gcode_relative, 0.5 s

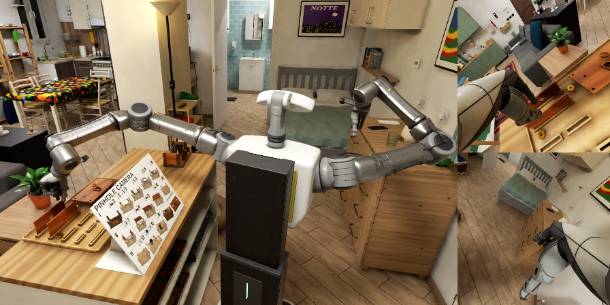R 546 -237 327, 0 0 -100, 100 0 0, 104, tips 9 -10 133, 25 112 135, 7 113 135, -11 113 131. L -310 775 151, 1 0 -100, 16 -99 0, 4, tips 16 -36 134, 17 -66 135, 7 -48 81, -11 -44 71. Base. Camera -877 -262 808, 81 40 -42, 44 -90 0

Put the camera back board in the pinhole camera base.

T1 G91 G1 X-0.3 Y0.1 Z0.1
T2 G91 G1 X-46.7 Y1.4 Z-35.7 A-0.6 B-0.1 C4.5 S4.7
